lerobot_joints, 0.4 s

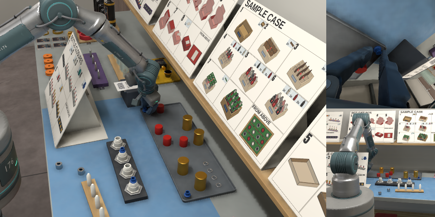R joints -20 54 84 44 44 -54, 608 341 27, -7 49 -87, -64 65 41, 22. Torso joints 167. Base. Camera 713 -993 881, -2 84 -54, 100 4 2
{"j1.pos": -20.4, "j2.pos": 54.0, "j3.pos": 84.3, "j4.pos": 43.9, "j5.pos": 43.7, "j6.pos": -53.8, "grip.pos": 24, "t1.pos": 166.6, "forward.pos": 0.0, "left.pos": 0.0, "turn_left.pos": 0.0}

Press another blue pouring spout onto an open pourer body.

{"j1.pos": -20.4, "j2.pos": 54.0, "j3.pos": 84.3, "j4.pos": 43.9, "j5.pos": 43.7, "j6.pos": -53.8, "grip.pos": 0, "t1.pos": 166.6, "forward.pos": 0.2, "left.pos": 0.0, "turn_left.pos": 0.0}
